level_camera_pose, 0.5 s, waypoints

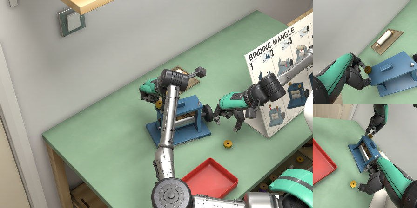R 228 1045 974, 0 100 0, -86 0 50, 26, tips 15 18 125, 16 75 126, 6 44 74, -10 40 66, -21 39 59. L 14 1007 1020, -1 100 1, 48 1 -87, 19, tips 15 -23 124, 14 -71 126, 6 -43 74, -10 -40 66, -21 -39 60. Base. Camera 1967, 0 70 71, 100 -1 0
R557761493500600500414500550026t500500500i500500500m500500500r500500500l500500500 L503752505499600501548501413019t500500500i500500500m500500500r500500500l500500500 B500500500

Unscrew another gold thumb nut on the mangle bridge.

Rr500500499 L504752506499600501549501413016t500497500i501503499l500500499
